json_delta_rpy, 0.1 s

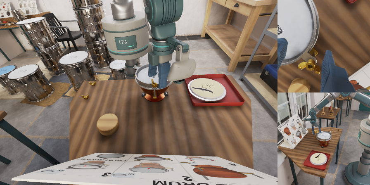R 686 172 160, 0 0 -100, 92 40 0, 65. Base. Camera 1077 107 476, -75 -5 -66, 2 99 -10

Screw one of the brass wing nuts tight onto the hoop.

{"arm": {"position": {"x": 3.3, "y": -11.2, "z": 0.0}}}
